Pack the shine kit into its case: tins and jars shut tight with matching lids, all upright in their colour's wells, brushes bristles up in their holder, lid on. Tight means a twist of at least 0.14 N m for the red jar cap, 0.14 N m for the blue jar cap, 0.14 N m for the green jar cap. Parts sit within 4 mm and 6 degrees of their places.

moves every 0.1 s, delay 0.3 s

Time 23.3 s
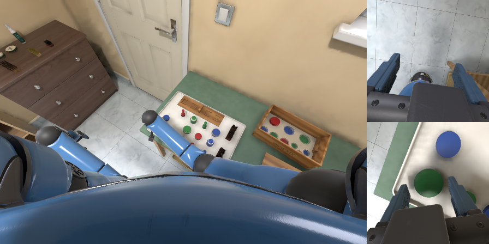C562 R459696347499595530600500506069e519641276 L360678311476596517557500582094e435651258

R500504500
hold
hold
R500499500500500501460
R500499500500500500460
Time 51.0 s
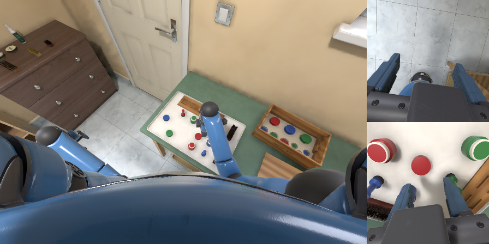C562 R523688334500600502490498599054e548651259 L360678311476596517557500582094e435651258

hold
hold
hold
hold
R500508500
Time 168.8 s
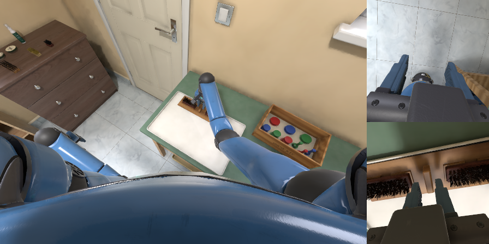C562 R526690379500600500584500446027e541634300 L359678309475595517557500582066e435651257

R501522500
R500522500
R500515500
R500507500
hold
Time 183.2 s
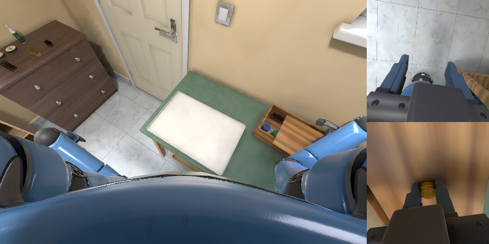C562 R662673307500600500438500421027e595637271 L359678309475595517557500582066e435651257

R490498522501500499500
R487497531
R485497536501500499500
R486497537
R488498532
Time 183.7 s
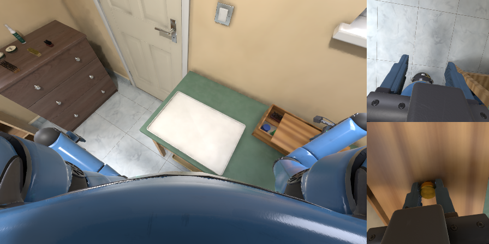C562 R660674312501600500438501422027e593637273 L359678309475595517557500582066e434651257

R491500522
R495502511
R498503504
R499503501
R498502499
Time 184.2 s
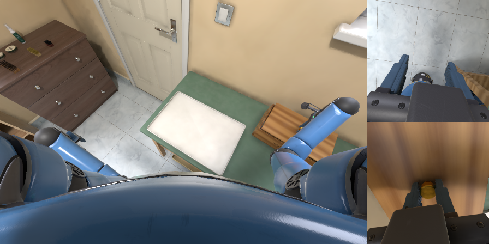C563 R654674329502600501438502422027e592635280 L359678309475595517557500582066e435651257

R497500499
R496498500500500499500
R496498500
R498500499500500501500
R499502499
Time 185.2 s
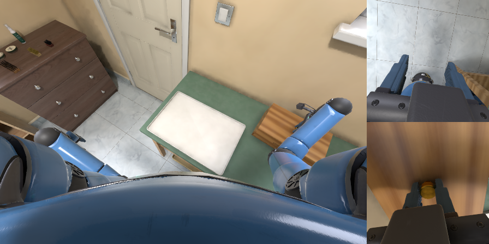C562 R652677331500600501438501422027e591635281 L359678309475595517557500582066e435651257

hold
hold
R500499500
R499501500500500500515
R499501500500500500508
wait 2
R500500499
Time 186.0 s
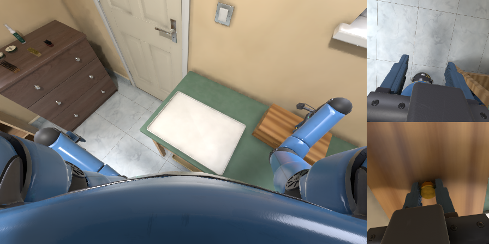C562 R652678331500600500438500422027e592635281 L359678309475595517557500582066e435651257

hold
R500498499
R499488499
R497477498501500499500
R489474491504500495500
R478477483508500490525
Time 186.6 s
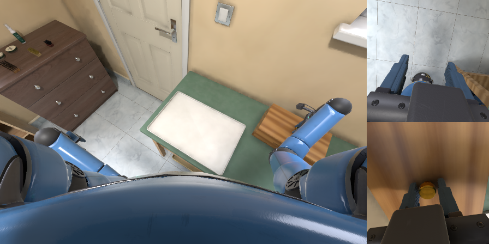C562 R652678330500600500438500422035e592635281 L359678309475595517557500582066e435651257

R468484475509500489500
R464491471507500491500
R467494473505500493500
R473495479504500495500
R482497485
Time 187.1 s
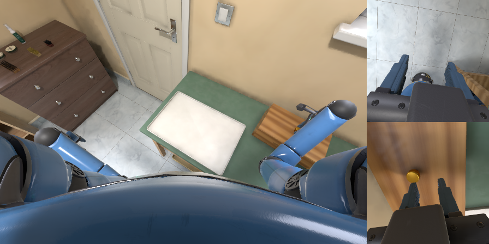C563 R643666324512599510439516422035e581643272 L359678309475595517557500582066e435651257

R490499491501500499500
R496500496
hold
hold
hold
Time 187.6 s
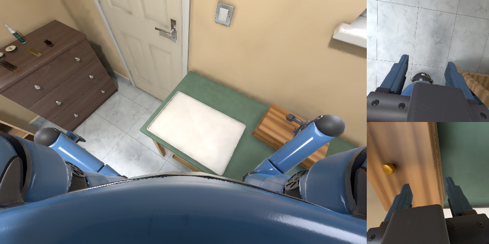C562 R631664313521596517441526424060e567649260 L359678309475595517557500582066e435651257

hold
hold
hold
hold
hold
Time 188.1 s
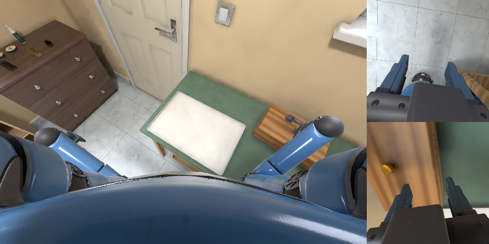C562 R630664313521596517441526424060e566650260 L359678309475595517557500582066e435651257

hold
hold
hold
hold
hold
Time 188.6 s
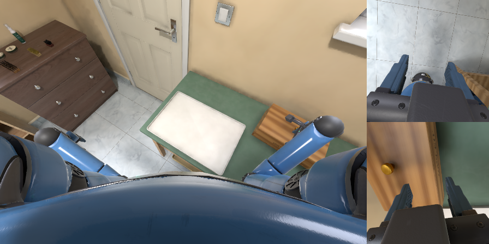C562 R630664313521596517441526424060e566650260 L359678309475595517557500582066e435651257

done
